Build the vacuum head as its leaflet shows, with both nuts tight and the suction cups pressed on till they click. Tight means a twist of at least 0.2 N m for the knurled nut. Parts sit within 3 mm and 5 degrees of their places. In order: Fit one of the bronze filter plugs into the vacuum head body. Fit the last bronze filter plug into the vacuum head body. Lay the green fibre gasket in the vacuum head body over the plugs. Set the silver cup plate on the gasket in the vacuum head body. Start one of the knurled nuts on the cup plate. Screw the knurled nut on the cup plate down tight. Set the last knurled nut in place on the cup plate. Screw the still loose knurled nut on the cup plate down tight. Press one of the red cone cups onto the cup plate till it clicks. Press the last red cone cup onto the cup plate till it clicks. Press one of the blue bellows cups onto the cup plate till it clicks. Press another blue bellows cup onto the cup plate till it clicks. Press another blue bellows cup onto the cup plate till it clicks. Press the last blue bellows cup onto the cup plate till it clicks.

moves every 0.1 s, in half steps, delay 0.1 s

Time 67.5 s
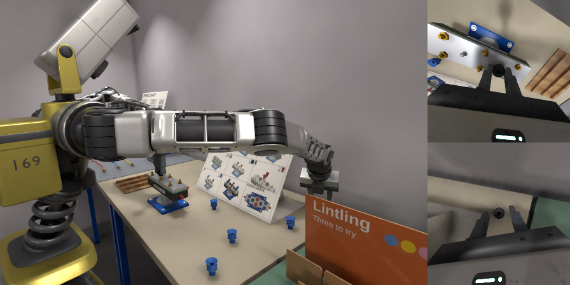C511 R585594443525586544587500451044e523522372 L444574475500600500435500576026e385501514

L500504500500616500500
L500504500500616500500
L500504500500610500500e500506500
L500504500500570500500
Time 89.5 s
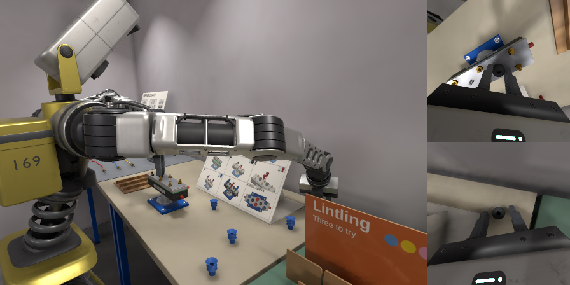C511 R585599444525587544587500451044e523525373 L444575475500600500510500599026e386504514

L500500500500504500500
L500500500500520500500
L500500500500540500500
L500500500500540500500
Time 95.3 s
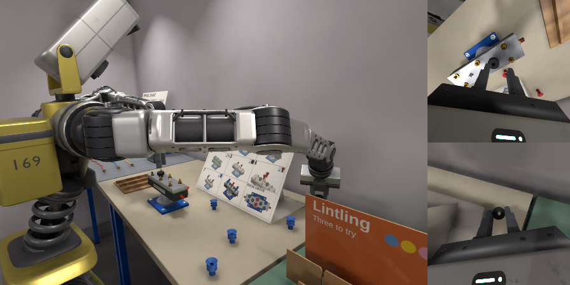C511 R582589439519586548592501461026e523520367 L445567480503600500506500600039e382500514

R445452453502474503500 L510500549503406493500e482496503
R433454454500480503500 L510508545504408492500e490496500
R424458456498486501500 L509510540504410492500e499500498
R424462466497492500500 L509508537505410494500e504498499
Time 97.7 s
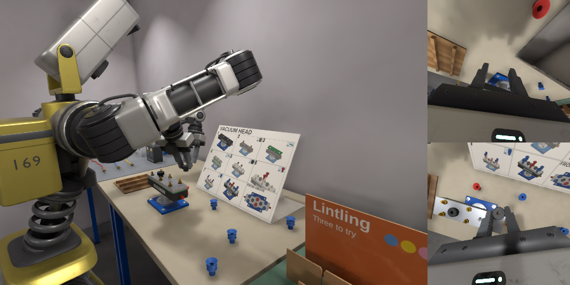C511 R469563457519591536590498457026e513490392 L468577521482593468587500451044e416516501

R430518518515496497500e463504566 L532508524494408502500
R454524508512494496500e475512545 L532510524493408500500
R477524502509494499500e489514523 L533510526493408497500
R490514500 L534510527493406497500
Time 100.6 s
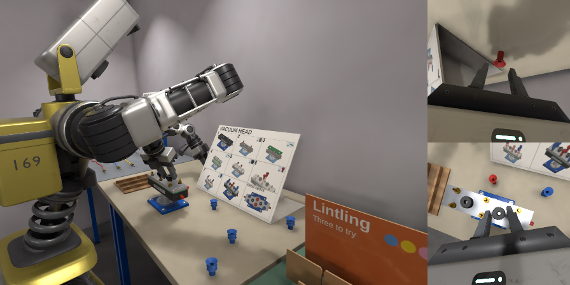C511 R456573460520587546592500460034e505495409 L492591534549586487525500597044e404522509

R502502499460500516500
R499502498441500525500
R496502498436500528500
R496500498452500522500
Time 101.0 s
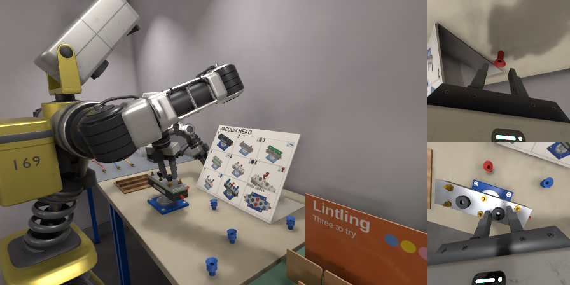C511 R456573460508598516592499460034e505495409 L492591533549586487525500597044e404522509

R496500498477500512500
hold
hold
hold
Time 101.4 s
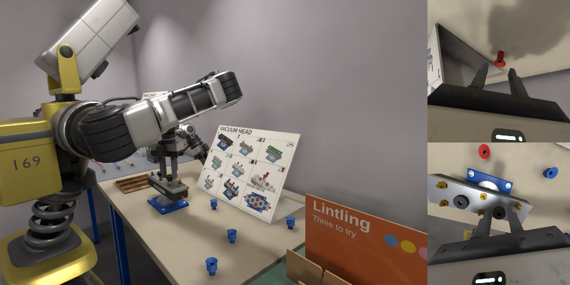C511 R455574460500600499592500460034e505499411 L492591533549586487525500597044e404522509

R501500502500454500500
R502500499500408500500
R502500499501392502500
R500500500501390502500
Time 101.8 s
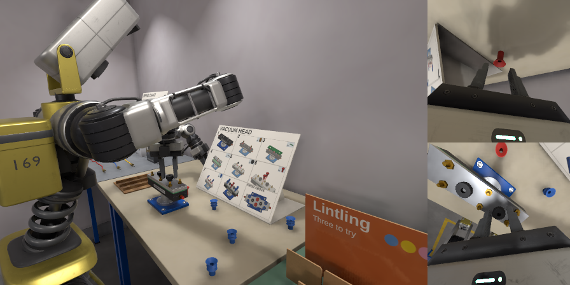C511 R455574460500600500600500503034e505501411 L492591534549586487525500597044e404522509

R500500500500390500500e501508502
R500500500500390500500
R500500500500390500500
R500500500500390500500
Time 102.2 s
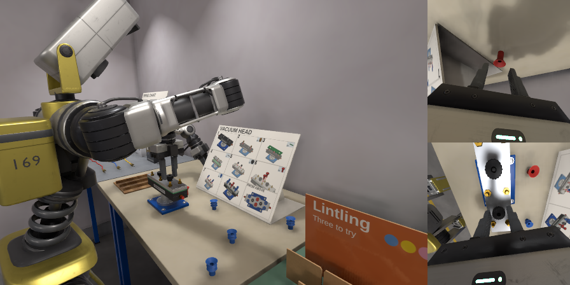C511 R455573460500600500565500576034e506503411 L492591534549586487525500597044e404521509

R500500500500390500500
R500500500500390500500e502504499
R500500500500390500500
R500500500500390500500 L500500500
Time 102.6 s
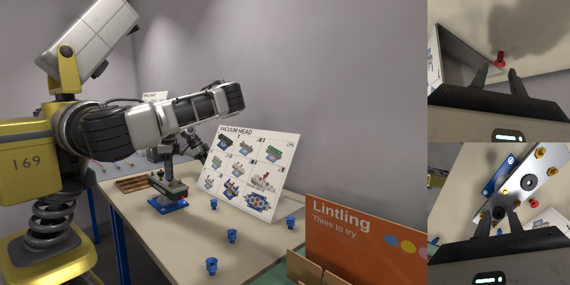C511 R456573460500600500487500599034e507505411 L492591533549586487525500597044e404522509

R500500500500390500500
R500500500500390500500
R500500500500390500500
R500500500500390500500
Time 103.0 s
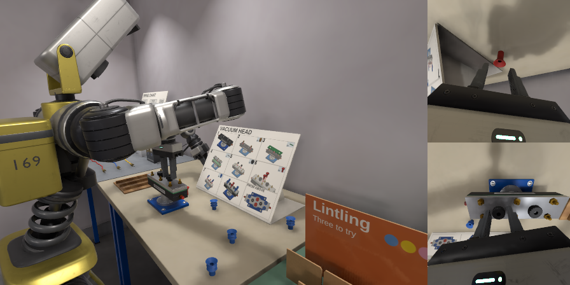C511 R456573460500600500418500557034e507507411 L492591534549586487525500597044e404522509

R500500500500390500500e500502500
R500502500500392500500
R500500500500392500500
R500500500500406500466
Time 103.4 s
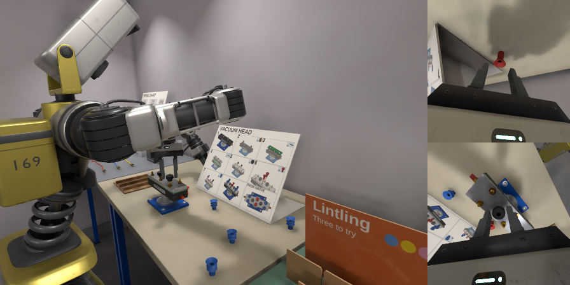C511 R455574460500600500402500478034e507509411 L492591533549586487525500597044e404522509

R500500500500486500500
R500500500500570500500
R500500500500610500500e495488503
R500500500500618500500
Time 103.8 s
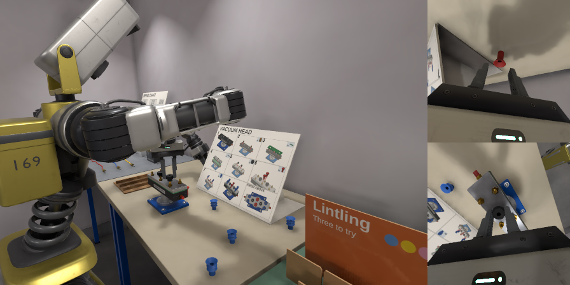C511 R455574460500600500401500486026e508510410 L492591533549586487525500597044e404522509

R500500500500618500500
R500500500500618500500
R500500500500618500500
R500500500500618500500e495490503
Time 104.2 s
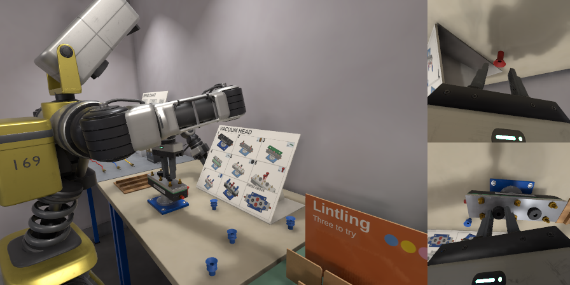C511 R456574460500600500427500568026e507508411 L492591533549586487525500597044e404522509

R500500500500618500500
R500500500500616500500
R500500500500616500500e497486500
R500500500500618500500
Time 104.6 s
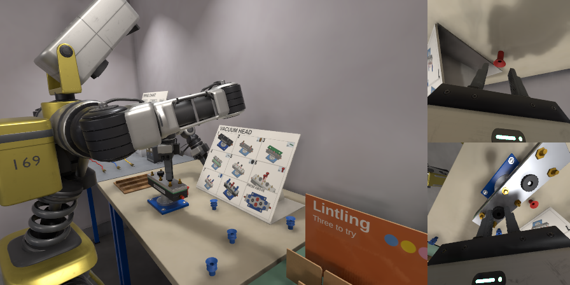C511 R456574460500600500507500600026e507506411 L492591533549586487525500597044e404522509

R498500501500618500500
R498500501500618500500
R498500501500618500500
R500500500500618500500
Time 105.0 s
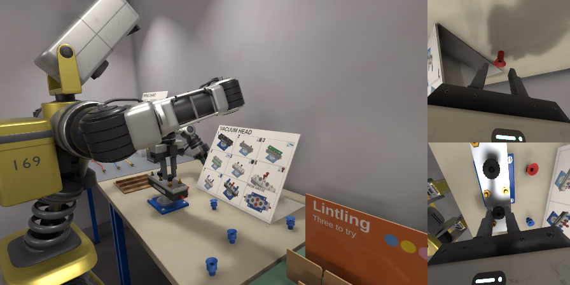C511 R456574460500600500582500557026e506503411 L492591533549586487525500597044e404522509

R500500500500618500500e494484502
R500500500500618500500
R500500500500618500500
R501500502500616500500
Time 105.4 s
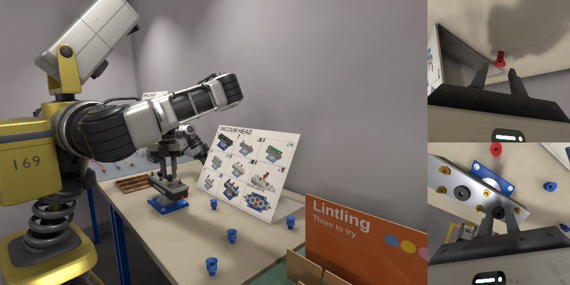C511 R455574460500600500596500472026e505500411 L492591534549586487525500597044e404522509

R501500502500616500500
R501500502500618500500e491478501
R501500502500618500500
R501500502500618500500
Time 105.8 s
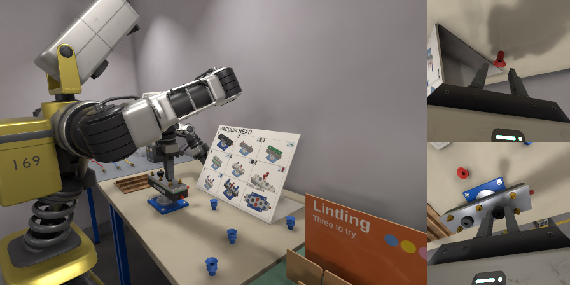C511 R455574460500600500539500408026e504497411 L492591533549586487525500597044e404522509

R500500500500618500500
R500500500499610498500
R500500500499568498500
R500500500500524500500
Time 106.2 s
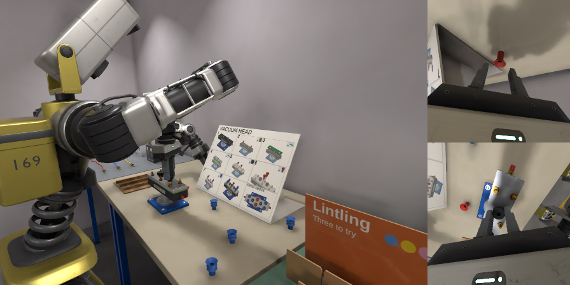C511 R455574460500600500459500409026e502493411 L492591533549586487525500597044e404522509

hold
hold
R500500500500450500510
R500498500500400500509
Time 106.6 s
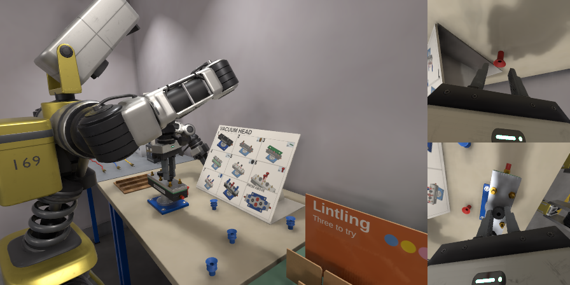C511 R455574460500600500459500409026e502492411 L492591533549586487525500597044e404522509

R500498500500382500500
R500500500500382500500
R500500500500382500500
R500500500500382500500e504512499
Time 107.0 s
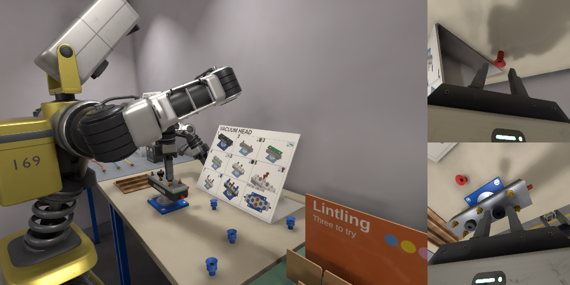C511 R455574460500600500544500410035e504497411 L492591533549586487525500597044e404522509

R500502500500382500500
R500500500500382500500
R501500502500382500500
R500500500500382500500
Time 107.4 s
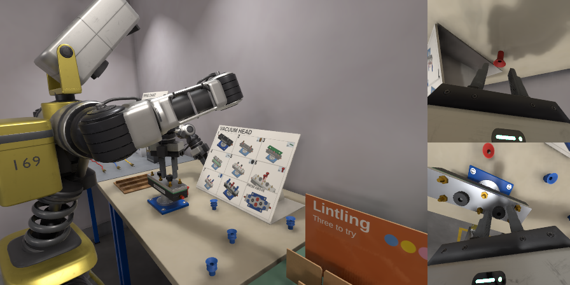C511 R455573460500600500598500479035e505500411 L492591533549586487525500597044e404522509

R500500500500382500500
R500500500500382500500e505506497
R500500500500382500500
R500500500500382500500
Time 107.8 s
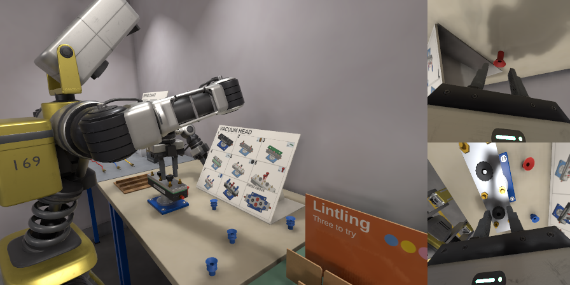C511 R456574460500600500578500563035e506503411 L492591533549586487525500597044e404522509

R500500500500382500500
R500500500500382500500
R500500500498382501500
R500500500498382501500e502504499
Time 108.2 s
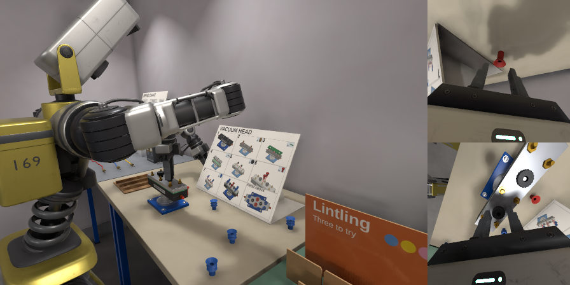C511 R456573460500600500499500600035e507506411 L492591533549586487525500597044e404522509

R500502500500382500500
R500500500500382500500
R500500500500382500500
R500500500500382500500
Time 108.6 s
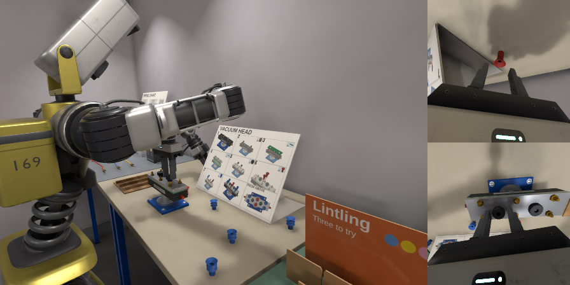C511 R456573460500600500421500562035e507507411 L492591533549586487525500597044e404522509

R500500500500380500500
R500500500500398500466e502500499
R500500500500482500500
R500500500500570500500
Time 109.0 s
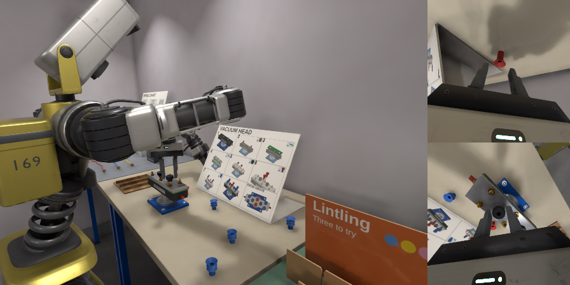C511 R456574460500600500400500492025e507509411 L492591534549586487525500597044e404522509

R500500500500610500500
R500500500500618500500
R500500500500620500500
R500500500500618500500e495490503
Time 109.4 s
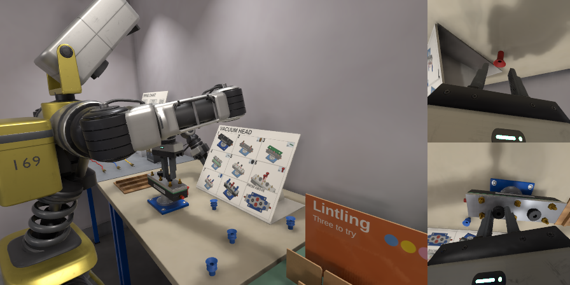C511 R456574460500600500425500566025e507508411 L492591533549586487525500597044e404522509

R500500500500618500500
R500500500500618500500
R500500500500618500500
R498500501500618500500e497484500
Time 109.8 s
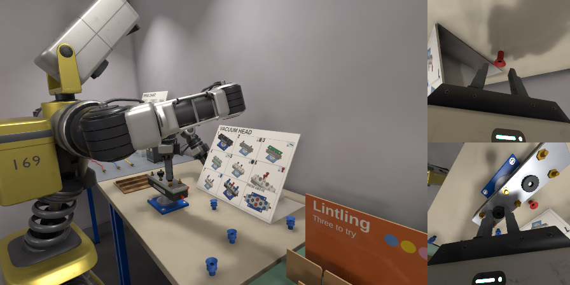C511 R456574460500600500505500600025e507506411 L492591533549586487525500597044e404522509

R498500501500618500500
R498500501500620500500
R498500501500620500500
R498500501500618500500
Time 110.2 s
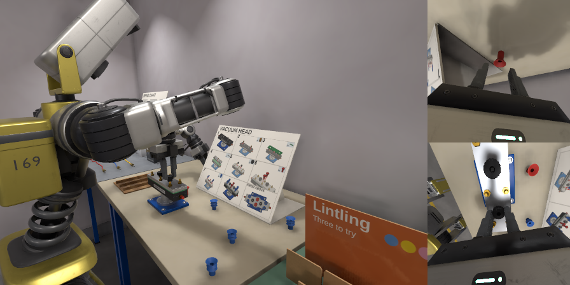C511 R456574460500600500581500558025e506503411 L492591533549586487525500597044e404522509

R498500501500618500500
R500500503500618500500e494482502
R501500502500618500500
R501500502500618500500
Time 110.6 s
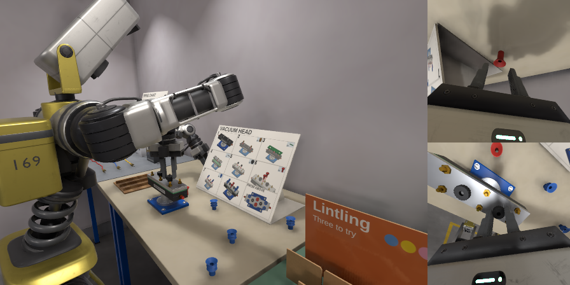C511 R455574460500600500596500473025e505501411 L492591533549586487525500597044e404522509

R501500502500618500500
R501500502500618500500
R501500502500618500500
R501500502500620500500e490478503
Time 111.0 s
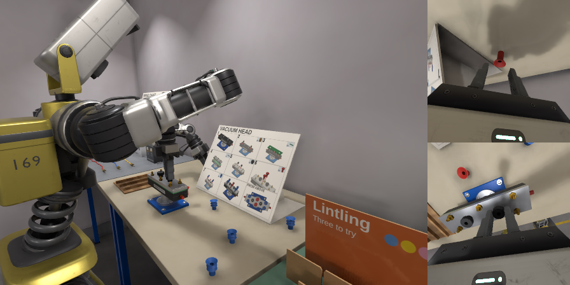C511 R455574460500600500539500408025e504498411 L492591533549586487525500597044e404522509

R501500502500620500500
R501500502500610500500
R501500502500568500500
R500500500500524500500
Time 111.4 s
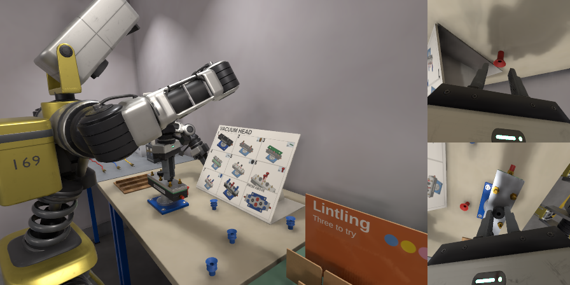C511 R455574460500600500459500409025e502493411 L492591533549586487525500597044e404522509

hold
hold
R500500500500450500510
R500500500500400500509
